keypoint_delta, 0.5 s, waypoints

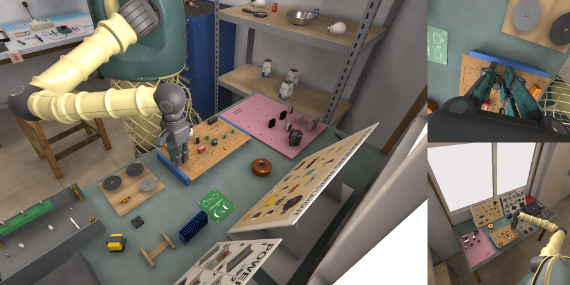R -120 563 540, 0 100 0, -69 0 73, 17. Base. Camera 629, 0 68 74, 100 0 0

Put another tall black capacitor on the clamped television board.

R500506500496499503504500495 B500500500
